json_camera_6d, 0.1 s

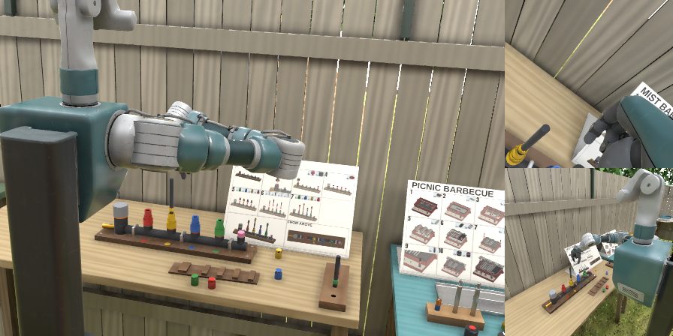R -201 13 1534, -4 94 34, 22 -32 92, 15, tips 15 26 124, 15 68 125, 6 44 74, -10 40 66, -22 39 60. Base. Camera 745, 5 -95 -30
{"arm": {"position": [-0.201, 0.013, 1.534], "rotation": [-0.975, -0.111, 0.194, 0.220, -0.323, 0.920], "gripper": 0.015, "thumb": [0.015, 0.026, 0.124], "index": [0.015, 0.068, 0.125], "middle": [0.006, 0.044, 0.074], "ring": [-0.010, 0.040, 0.066], "little": [-0.022, 0.039, 0.060]}, "base": [0.000, 0.000, 0.000]}

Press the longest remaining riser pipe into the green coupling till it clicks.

{"arm": {"position": [-0.161, 0.030, 1.517], "rotation": [-0.975, -0.113, 0.193, 0.219, -0.310, 0.925], "gripper": 0.015, "thumb": [0.015, 0.025, 0.124], "index": [0.015, 0.068, 0.125], "middle": [0.006, 0.043, 0.074], "ring": [-0.010, 0.040, 0.066], "little": [-0.021, 0.039, 0.060]}, "base": [0.000, 0.000, 0.000]}
